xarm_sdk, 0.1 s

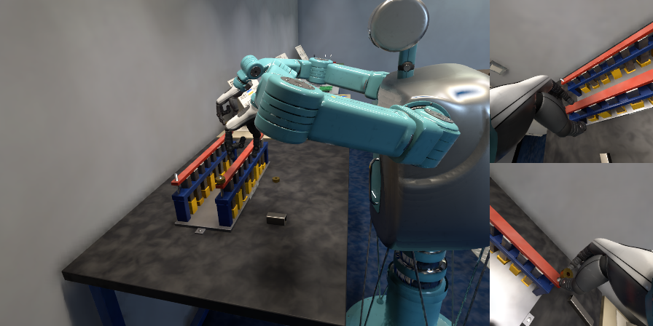R 673 -193 179, 0 0 -100, 99 11 0, 10, tips 16 30 125, 16 64 125, 7 45 63. L 500 155 192, 0 0 -100, -94 -34 0, 28, tips 15 -17 124, 15 -76 126, 7 -43 74. Base. Camera 229 898 502, 31 -87 -39, -95 -30 -8
right.set_servo_cartesian([673.1, -193.2, 179.2, 180.0, 0.1, 96.1])
right.set_gripper_position(88)
right.move_thumb(16.3, 29.6, 124.7)
right.move_index(15.9, 63.8, 125.4)
right.move_middle(6.8, 45.2, 62.5)
left.set_servo_cartesian([499.6, 154.7, 192.2, 179.9, 0.0, -70.1])
left.set_gripper_position(247)
left.move_thumb(15.2, -16.9, 124.2)
left.move_index(15.3, -76.2, 125.6)
left.move_middle(6.6, -43.4, 73.7)
base.move(0.0, 0.0, 0.0)

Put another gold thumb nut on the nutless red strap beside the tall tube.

right.set_servo_cartesian([673.2, -193.8, 179.8, 179.9, 0.1, 96.1])
right.set_gripper_position(0)
right.move_thumb(17.6, 48.6, 119.1)
right.move_index(18.2, 46.6, 119.7)
right.move_middle(6.9, 45.2, 62.4)
left.set_servo_cartesian([491.5, 102.6, 178.2, 179.8, -0.2, -70.2])
left.set_gripper_position(249)
left.move_thumb(15.1, -17.1, 124.2)
left.move_index(15.3, -76.4, 125.5)
left.move_middle(6.6, -43.4, 73.8)
base.move(0.1, 0.3, 0.0)
